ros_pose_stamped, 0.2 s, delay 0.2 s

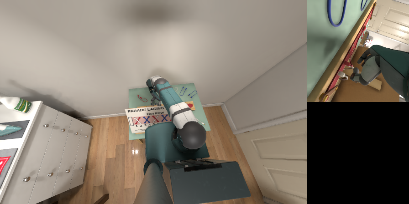R 404 114 64, -81 39 -44, -44 -90 0, 9, tips 18 30 107, 18 64 107, 6 43 74. Base. Head -6 63. Camera 2 167 965, 45 -4 -89, -10 -100 0
pose: {position: {x: 0.4037, y: 0.1143, z: 0.0638}, orientation: {x: -0.827, y: 0.192, z: 0.515, w: 0.119}}
gripper: {position: 0.0092}
thumb: {thumb_x: 0.0179, thumb_y: 0.0295, thumb_z: 0.1066}
index: {index_x: 0.0178, index_y: 0.0642, index_z: 0.1074}
middle: {middle_x: 0.0059, middle_y: 0.0432, middle_z: 0.0740}
base: {forward: 0.0000, left: 0.0000, turn_left: 0.000}
head: {pan: -0.098, tilt: 1.101}

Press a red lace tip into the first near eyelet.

pose: {position: {x: 0.4062, y: 0.0751, z: 0.0774}, orientation: {x: -0.859, y: 0.328, z: 0.383, w: 0.089}}
gripper: {position: 0.0088}
thumb: {thumb_x: 0.0177, thumb_y: 0.0301, thumb_z: 0.1062}
index: {index_x: 0.0181, index_y: 0.0637, index_z: 0.1071}
middle: {middle_x: 0.0058, middle_y: 0.0437, middle_z: 0.0748}
